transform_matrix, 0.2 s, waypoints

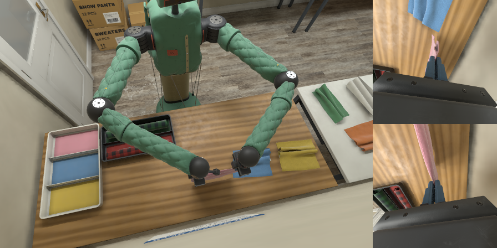R 919 -63 270, 0 0 -100, 100 0 0, 4. L 917 152 271, 0 0 -100, 100 1 0, 4. Base. Camera 1080 -156 1272, -42 9 -90, 21 98 1
right matrix: -0.004 1.000 -0.001 0.919 1.000 0.004 0.001 -0.063 0.001 -0.001 -1.000 0.270; gripper: 0.004
left matrix: -0.010 1.000 0.001 0.917 1.000 0.010 0.002 0.152 0.002 0.001 -1.000 0.271; gripper: 0.004
base: 0.000 0.000 0.000

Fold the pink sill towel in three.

right matrix: -0.004 1.000 -0.002 0.919 1.000 0.004 0.000 -0.064 0.000 -0.002 -1.000 0.270
left matrix: -0.010 1.000 0.001 0.917 1.000 0.010 0.003 0.152 0.003 0.001 -1.000 0.271
